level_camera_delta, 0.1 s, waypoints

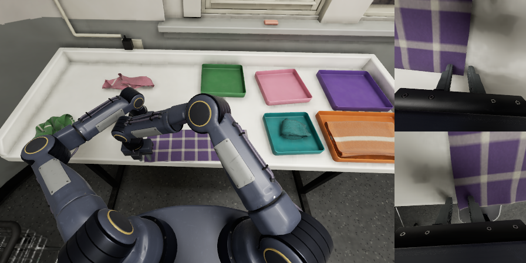R -225 732 353, 7 100 1, 100 -7 4, 28. L -229 732 491, 6 100 1, -100 6 -3, 28. Base. Head 0 56. Camera 746, 0 83 56, 100 0 0

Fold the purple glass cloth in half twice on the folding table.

R502502500500501501496 L502502500500500500496 B500500500 E496498
